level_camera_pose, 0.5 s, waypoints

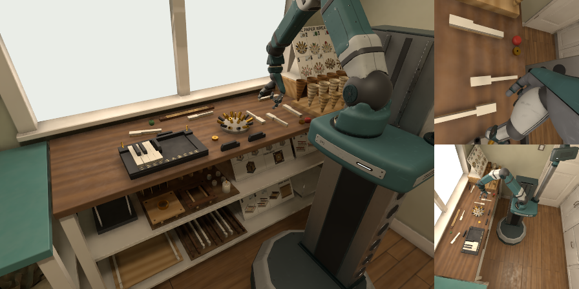R 236 467 1114, -53 85 0, 80 50 -32, 45, tips 15 6 124, 15 88 125, 7 43 74. Base. Camera 574, 0 54 84, 100 0 0
R559617528447585500580550468045t500500500i500500500m500500500 B500500500

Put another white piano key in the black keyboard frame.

R557619528443580482574560532045
